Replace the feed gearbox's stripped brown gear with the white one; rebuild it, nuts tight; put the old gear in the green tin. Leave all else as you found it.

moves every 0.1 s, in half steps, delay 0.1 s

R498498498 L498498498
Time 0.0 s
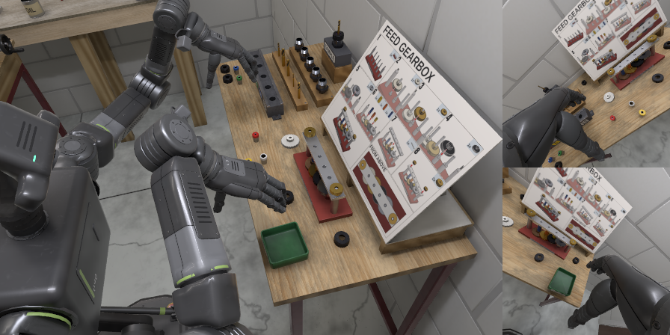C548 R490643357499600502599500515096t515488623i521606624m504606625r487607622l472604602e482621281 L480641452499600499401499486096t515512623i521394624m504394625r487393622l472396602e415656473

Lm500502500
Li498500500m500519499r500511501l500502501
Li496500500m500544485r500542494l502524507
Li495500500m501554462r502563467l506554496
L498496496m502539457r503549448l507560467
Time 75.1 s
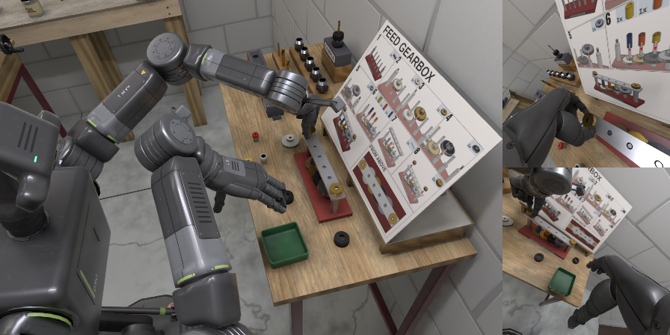C548 R490643357499600502599501515096t515488623i521606624m504606625r487607622l472604602e482621281 L529667431501600499466499406013t515472624i516435625m507455563r490458557l478458551e446617446

L498496498500438500500e540506445
L498496498500452500500
L498496496500466500500
L498496496500480502500
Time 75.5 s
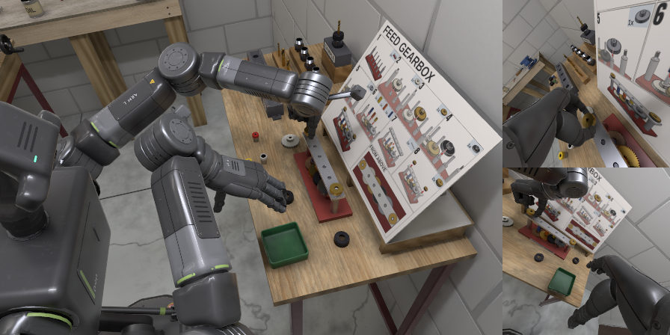C548 R490643357499600502599500515096t515488623i521606624m504606625r487607622l472604602e482620281 L528667432501600499505499400013t515473624i516435625m507455563r490458556l478458551e454618435

L498494498
L498492498500498500500
hold
hold
hold
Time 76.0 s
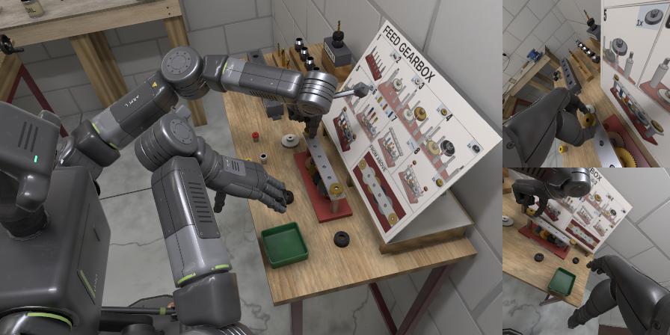C548 R490643357499600502599500515096t515488623i521606624m504606625r487607622l472604602e482621281 L528667432501600499514499401013t515473624i516435625m507455563r490458556l478458551e456619433

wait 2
Lt502493499i501506499
L498494496502502500500t500501500i500501500
L498494496502508500500i500499500
L498496498500516500500t500502500i500499500
L498498498500532500500t500502500i500499500
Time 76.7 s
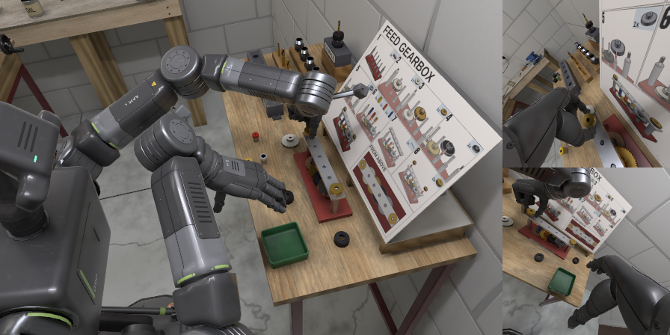C548 R490643357499600502599500515096t515488623i521606624m504606625r487607622l472604602e482620281 L528666432501600500511500401015t515474624i515432626m507455563r490458556l478458551e456619433

L498498498500548500500t500503500i500498500
L498498498500566500500t500503500i500497500
L498498500498580500500i500497499e453494562
L498498500498590500500t500502500i500498500m500501504r500500503l500502503e445500569
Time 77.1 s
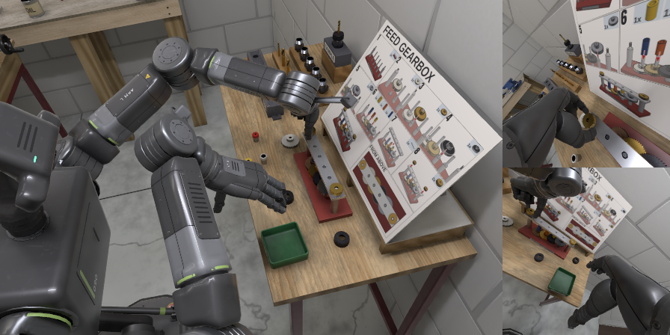C548 R490643357499600502599501515096t515488623i521606624m504606625r487607622l472604602e482621281 L529666431500600499470499405020t515477624i515429626m507455563r490458556l478458551e450618441

L498498498500594498500i500499500m500502507r500501504l500501503e445512569
L498498496500596498500m500502507r500502507l501502506e447522564
L496500498500596500500m499500506l500501503e450530558
L498498498498596500500m499499504r500500503e458534550
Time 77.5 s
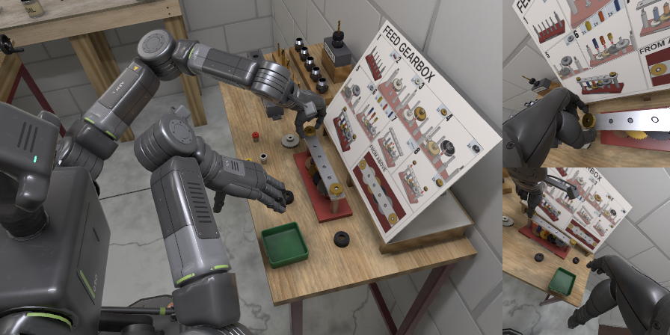C548 R490643357499600502599501515096t515488623i521606624m504606625r487607622l472604602e482621281 L529667429499600499416499446021t514478624i515428625m507457570r490460562l479460556e438620455

L498498498498596500500m500499503r500500502l500500502e467536539
L498498500498596500500r500500502e480538528
L498500500498594500500m500500501r500500502e495538514
L500498500498592498500l500500502
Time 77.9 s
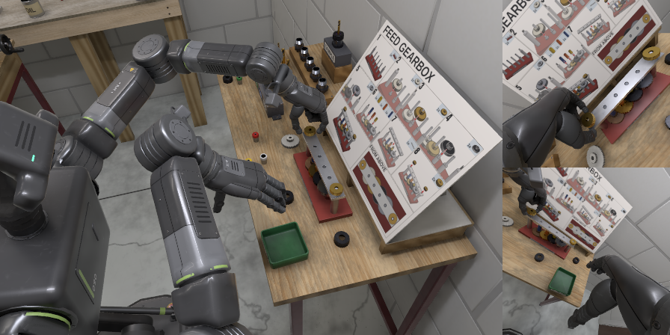C548 R490643357499600502599500515096t515488623i521606624m504606625r487607622l472604602e482621281 L527667428498600500401498514021t514478624i515428625m506456574r490460565l478461558e431627463

L500500498498590498500
L498500498500590500500
L498498496500590500500l501500500
L498498496500578500500
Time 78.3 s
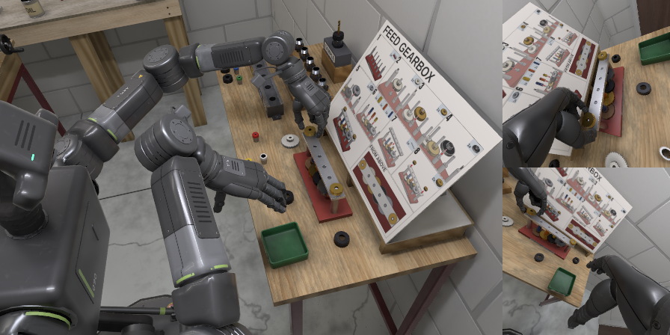C548 R490643357499600502599500515096t515488623i521606624m504606625r487607622l472604602e482620280 L526667428499600500431499572021t514478624i515428625m506457574r490460566l478461559e436634461

L498498496500562500500
L496496498500544500500
L496496498500528500500
L496498498500514500500
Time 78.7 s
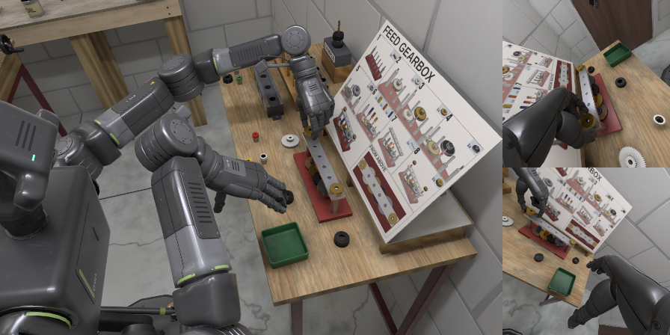C548 R490643357499600502599501515096t515488623i521606624m504606625r487607622l472604602e482620280 L525667428499600500463499593021t514478624i515428625m506457574r490460566l479461559e446636453

hold
hold
L500496498502498500500t501499500i500502500
L500496498502496500500t501495500i500505500
L498496496500492500500e494494506
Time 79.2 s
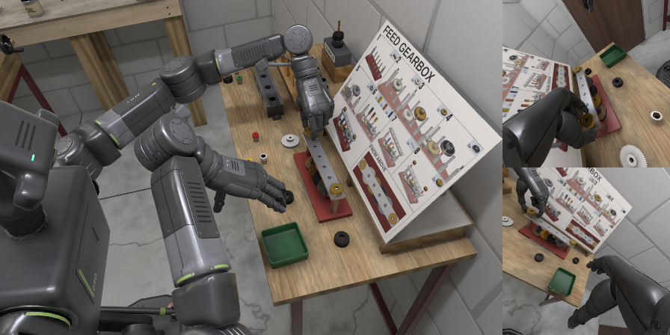C548 R490643357499600502599500515096t515488623i521606624m504606625r487607622l472604602e482620281 L525667429499600500469499595021t515478624i515428625m506457574r490460566l479461559e447636451

L496498498500486500500t500496500i500505500
L498496498500474500500t500499500i500505500
L498496498500460498500i500501500
L498496500500444498500t500495499i500505498m500500499
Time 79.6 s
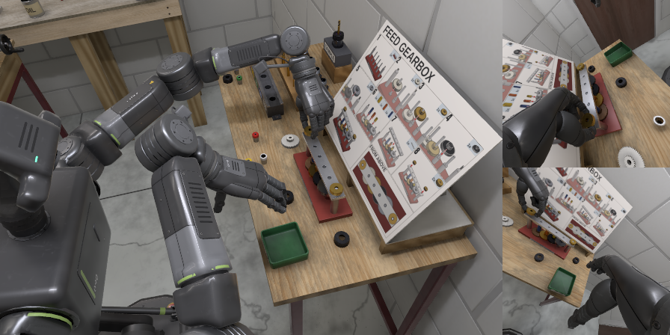C548 R490643357499600502599501515096t515488623i521606624m504606625r487607622l472604602e482621281 L525667428498600500458499591015t515474624i516433626m506457574r490460566l479461559e444635454

L498496500500430500500t501490498i501509497m500500497r500500497l500500498e453486538
L498498500500420500500t501486497i501514496e453478534
L498496500502416500500m500500497r500500497l500500497e460474523
L498496498500412500500i502515496m500500497r500500497e471474514
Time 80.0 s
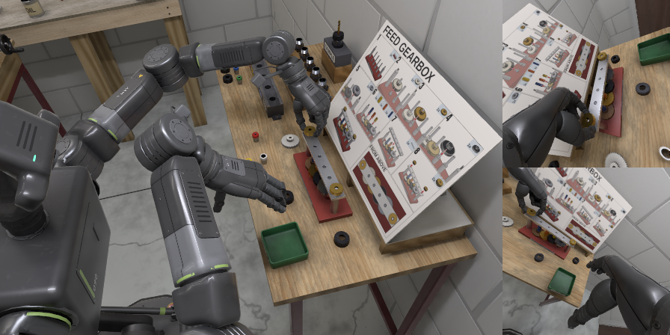C548 R490643357499600502599500515096t515488623i521606624m504606625r487607622l472604602e482621281 L526667428498600500421499561012t515472624i516434625m506456572r490460564l479460558e434632462

L500496498500410498500m500500497l501499498e484466501
L498498498500410500500m500500497r500500497l501499498e499466490
L498496498500410500500m500500497l500499498e516464477
L500498498500410500500i501514496m500500497r500499497l500500498e528466468
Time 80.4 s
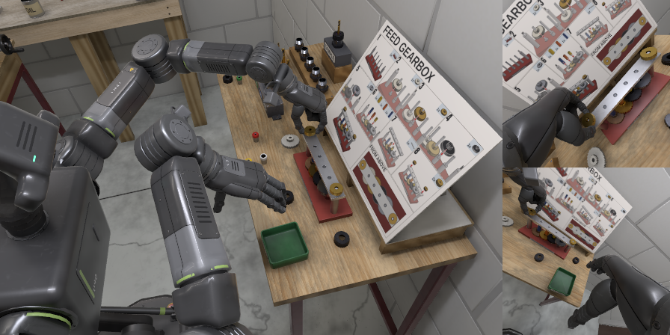C548 R490643357499600502599500515096t515488623i521606624m504606625r487607622l472604602e482620281 L528667429499600499400499501012t515472624i516434625m506456568r490460560l479460555e430626463

L500496498500410500500t502489497i501513497m500500497l500500498e539468457
L498496498502412500500t502490497i501511497r500499498l500500498e546470448
L498498498502412500500t501494498i501506498m500499498l500499498e552478442
L500496498500410500500t500495499m500499499r499499499l500499499e553482436
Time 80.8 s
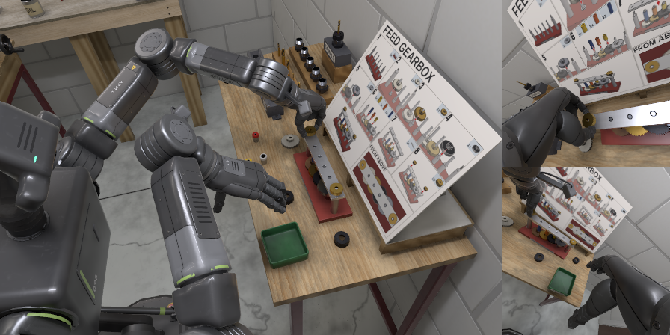C548 R490643357499600502599501515096t515488623i521606624m504606625r487607622l472604602e482621281 L529667430500600499421499439012t515472624i515434625m506456564r490459558l479459552e437619455

L498496498500412500500i500505499m500499501e559490429
L498496496500418500500r500499501l500500501e553498432
L498496496500426500500e549506436
L498496498500438502500e540510445
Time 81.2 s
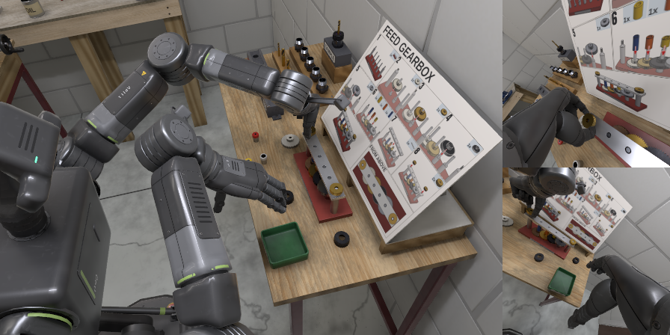C548 R490643357499600502599500515096t515488623i521606624m504606625r487607622l472604602e482621281 L529667431501600498473499404014t515473624i515434625m506455564r490458557l478458551e448616442

L498496498500452502500e531510455
L498498498502466500500e521508466
L498498496502480500500
L496496498500490500500t502494498i501507498
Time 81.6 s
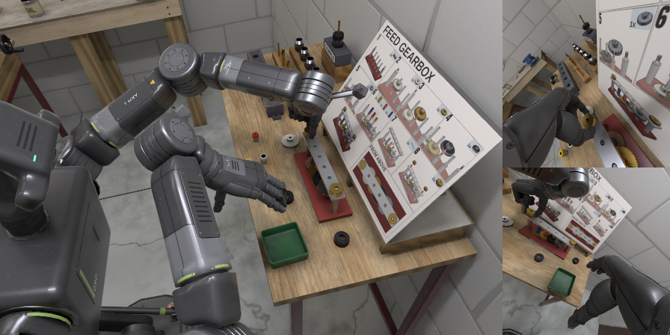C548 R490642357499600502599500515096t515488623i521606624m504606625r487607622l472604602e482620281 L529667432501600499510499401014t514473624i515434625m506455564r490457558l478459552e455618433

hold
L496494498t501495499
Lt501493499
L498494498
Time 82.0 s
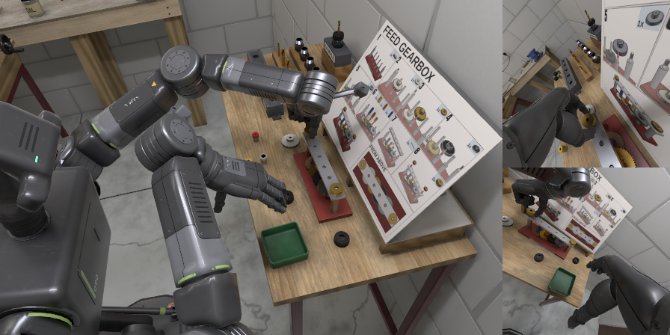C548 R490643357499600502599501515096t515488623i521606624m504606625r487607622l472604602e482621281 L528667432501600499514499401014t515473624i515434625m506455564r490457558l478459552e456618432

Lt501492498i501508498r500500499
Lt501490498i501509498m500500499l500500499
Lt501489497i501511497
Lt501488497i502512497m500500499r500499499
Lt501486496i502514496m500500499
Lt501490497i501510497r500500499
Lt500497499i500503499r500501500
L498496498500504500500t500501500i500499500m500500501
L498496498500510500500t500501500i500499500
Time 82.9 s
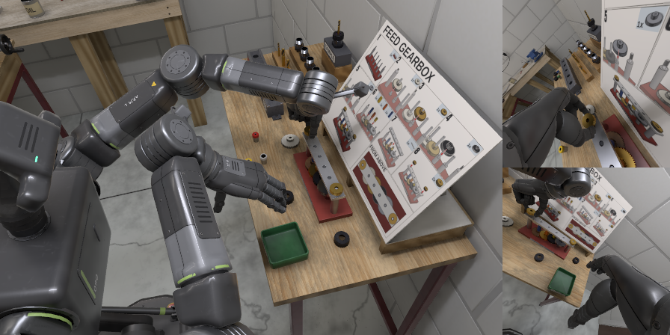C548 R490643357499600502599500515096t515488623i521606624m504606625r487607622l472604602e482621281 L528666432501600499514499401014t515473624i515434625m506455563r490457556l478459551e456618432

L496496498500516500500t500502500i500498500
L496496498500530500500t500502500i500498500
L498496500500546500500t500504500i500496500
L498498500500566500500i500497500m500501503r500501502l500501501
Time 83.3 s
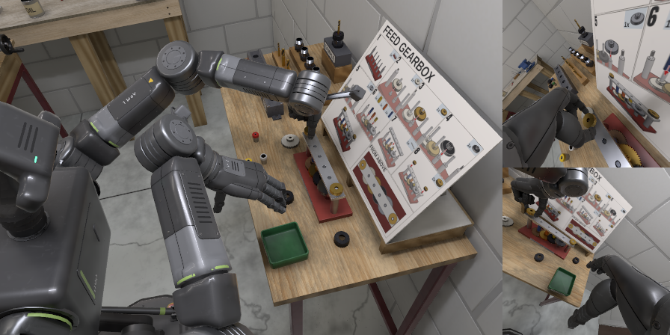C548 R490643357499600502599500515096t515488623i521606624m504606625r487607622l472604602e482621281 L528666432501600499501499400017t515475624i515431625m506455564r490458557l478459551e453617436

L498498498500582500500m500501507r500502506l501502505e455496562
L498498498500590500500i500499500m500501507l500501504e447500566
L498498498500594498500m500500506l500500502e445512569
L498496498500596498500m500500502r500500502l500500502e445522567
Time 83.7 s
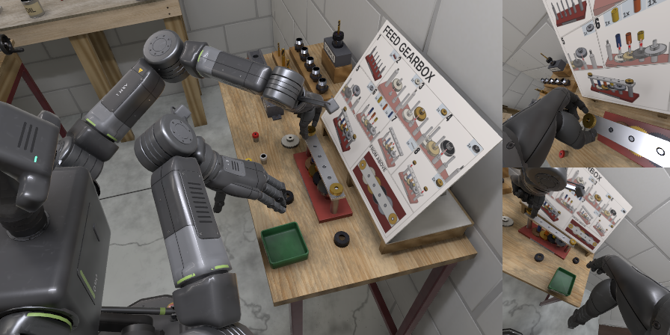C548 R490643357499600502599500515096t515488623i521606624m504606625r487607622l472604602e482621281 L529666430499600499440499420021t514478624i515428625m506457571r490460562l478460555e444617448

L498498498498596500500m500500502r500500502e450530558
L498498498498596500500m500500502r500500502e458534550
L498500498498596500500r500500503l501501503e467536539
L498496498498594498500
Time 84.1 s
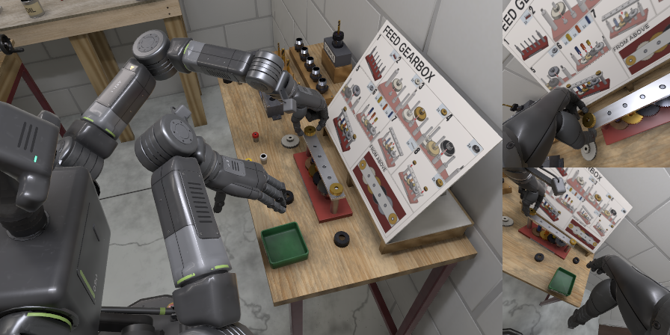C548 R490643357499600502599501515096t515488623i521606624m504606625r487607622l472604602e482621281 L528666429498600499402498479021t514478624i515428625m507457574r490460564l478460557e433622460

L498500498498594498500l500500502
L500498500500594500500
L500500500500592500500
L498498498498590500500
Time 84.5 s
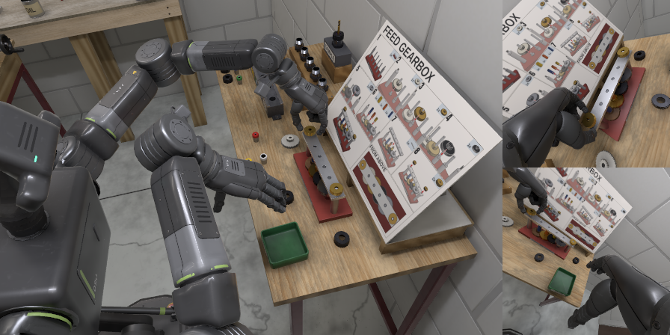C548 R490643357499600502599500515096t515488623i521606624m504606625r487607622l472604602e482621281 L527666428498600500411498546021t514478624i515428625m507457574r490460566l478461560e432630463

L498498498498588500500e553516462
L498498496500576498500
L498498496500562498500
L498496496500544500500
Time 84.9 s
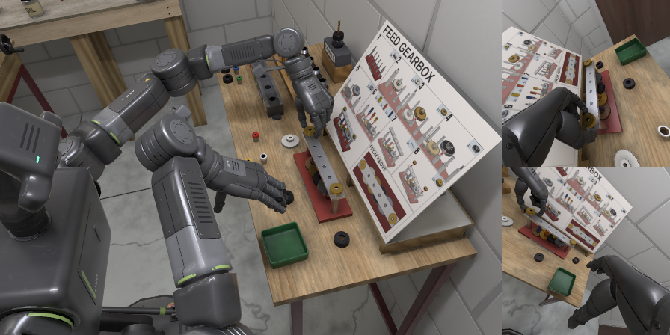C548 R490643357499600502599500515096t515488623i521606624m504606625r487607622l472604602e482621281 L526667429499600500452500588021t514478624i515428625m507457574r490460566l478461560e441634457

L496498498500528500500
L496498498502514500500
hold
hold
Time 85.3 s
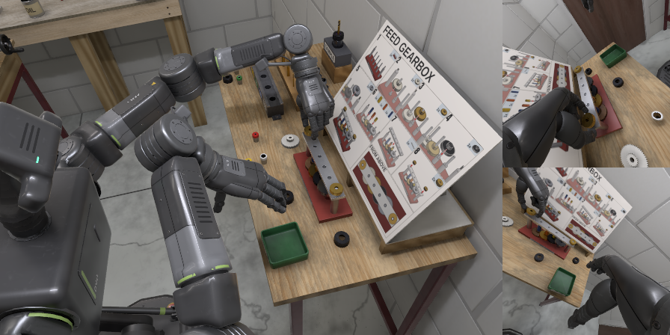C548 R490643357499600502599500515096t515488623i521606624m504606625r487607622l472604602e482621281 L525667429499600500469500595021t514478624i515428625m507457574r490460566l478461560e447635452

hold
L498496498500498500500t500499500i500501500
L498496498500496500500t500496500i500505500
L498496498500492500500
L500498498500486500500t500496500i500505500
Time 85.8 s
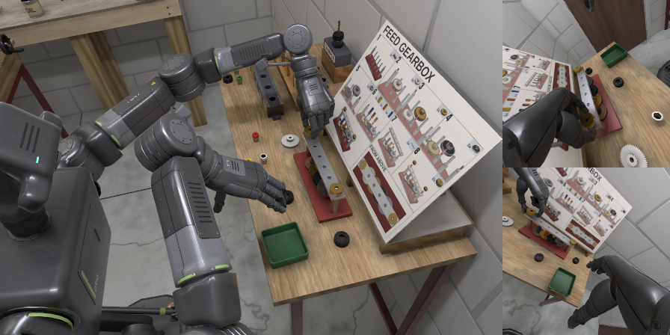C548 R490643357499600502599500515096t515488623i521606624m504606625r487607622l472604602e482621281 L525667429499600500467499595018t515476624i515430625m507457574r490460566l478461560e447635452

L500498498500474500500t500497500i500505500
L498498498500460500500t500497500i500501500e466494531
L496496498500444500500i501504499r500500499
L496496498500432500500t501492498i501509497m500500498r500500497l501500498
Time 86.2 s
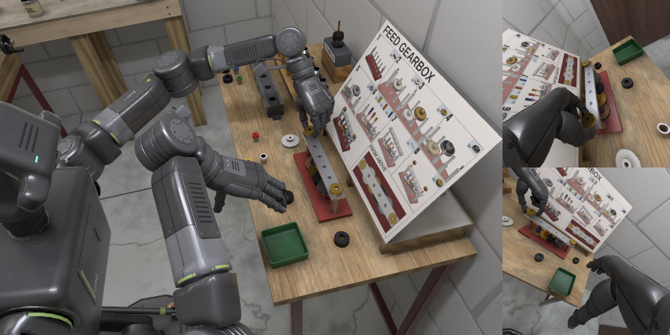C548 R490643357499600502599501515096t515488623i521606624m504606625r487607622l472604602e482621281 L526667429498600500451499587014t514474624i515433626m507457574r490460566l478461560e442634456

L498498496500420500500t502488497i502514496m500500497
L498498498502414498500i502514496m500500497r500500497l501500497e460474525
L498496498502412498500t503487497m500500497r500500497e469466515
L498496498500412500500m500500497l501500497e484464499
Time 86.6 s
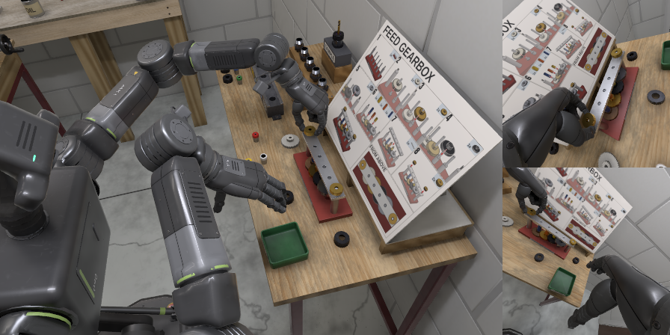C548 R490643357499600502599501515096t515488623i521606624m504606625r487607622l472604602e482620281 L527667428498600500412499547012t514472624i516434625m507456571r490460563l479461557e432631463

L498498498498410500500m500500497r500500497e501464488
L498498498500410500500t502488497m500500497l500500498e512464479
L498496498500410500500m500500497r499500497l500500498e526464468
L498498498500410500500e539468457
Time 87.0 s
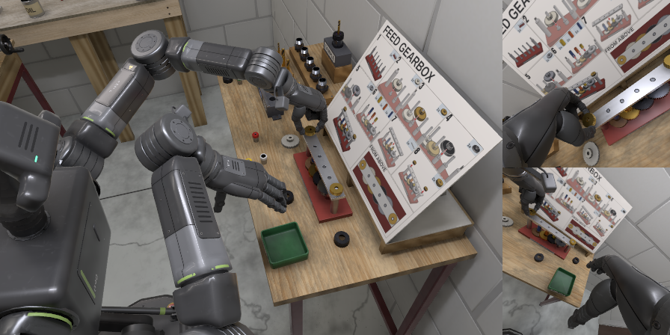C548 R490642357499600502599500515096t515488623i521606624m504606625r487607622l472604602e482621281 L528666429499600499403499476012t515472624i516434625m507456567r491460560l479461554e431623462

L500498498502410500500i501514496m500500497r500499498l500499498e546472448
L500496498502410500500e551474440
L500498498500410500500e555482433
L498498496500412500500i502513497m500499499r499499499l500499499e555492431
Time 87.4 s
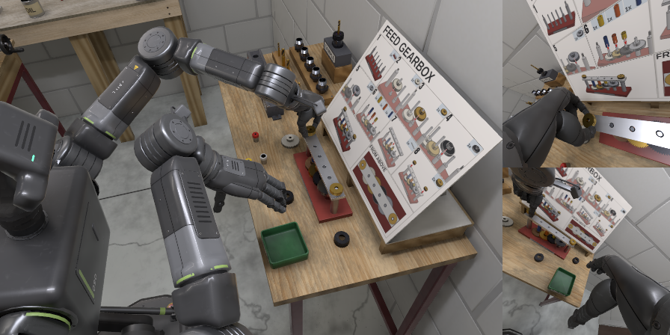C548 R490643357499600502599500515096t515488623i521606624m504606625r487607622l472604602e482620281 L529667430500600499438499421012t515473624i515435625m507456564r490459557l479460552e440617452

L498496496500418500500e553498432
L498498496500426500500
L498498498500440502500t502487496r500498499l500499500
L498498496500454502500
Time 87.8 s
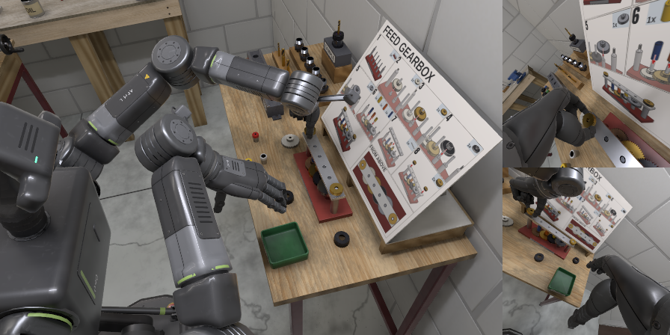C548 R490643357499600502599501515096t515488623i521606624m504606625r487607622l472604602e482621281 L529666432501600499492499400013t515473624i515435625m507455563r490458556l478459551e451616439

L500500496500468500500
L500500498502480500500
L498496498500490500500
hold
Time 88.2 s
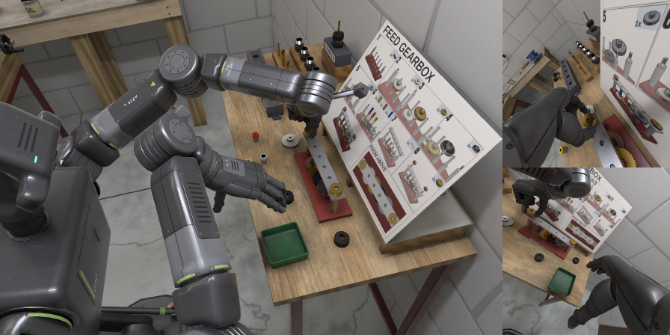C548 R490643357499600502599500515096t515488623i521606624m504606625r487607622l472604602e482621281 L528667432501600499513499401012t515472624i515434625m507455563r490457556l478458551e456618432

L500496500
hold
hold
L498496498
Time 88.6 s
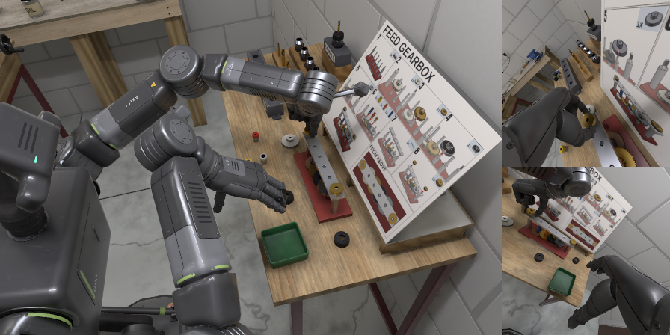C548 R490643357499600502599500515096t515488623i521606624m504606625r487607622l472604602e482621281 L528666432501600499514499401012t515472624i515434625m507455563r490457556l478458551e456618432

hold
hold
L498494498
L498492498
